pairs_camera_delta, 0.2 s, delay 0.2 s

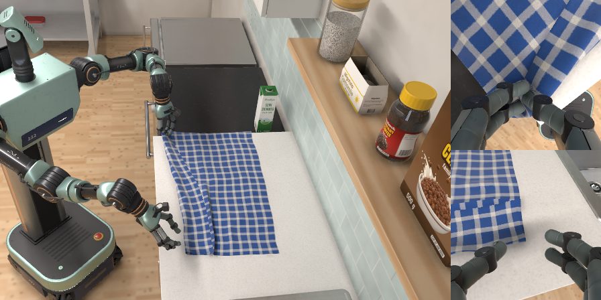R -161 281 1442, 64 64 42, -4 58 -81, 42, tips 0 -30 145, 12 29 146, -12 29 146. L -245 -77 1880, 4 79 61, -57 52 -64, 0, tips 0 4 145, 12 -4 147, -12 -7 145. Camera 2194, 9 -73 -68

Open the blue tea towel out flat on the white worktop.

R: position x=+0 y=+0 z=+0 grip=-1 thumb thumb_x=+0 thumb_y=+0 thumb_z=+0 index index_x=+0 index_y=+0 index_z=+0 middle middle_x=+0 middle_y=+0 middle_z=+0 | L: position x=-7 y=+4 z=+5 rotation rx=+0.8 ry=+0.2 rz=+1.7 grip=+1 thumb thumb_x=+0 thumb_y=-30 thumb_z=-21 index index_x=+0 index_y=+26 index_z=-15 middle middle_x=+0 middle_y=+20 middle_z=-11
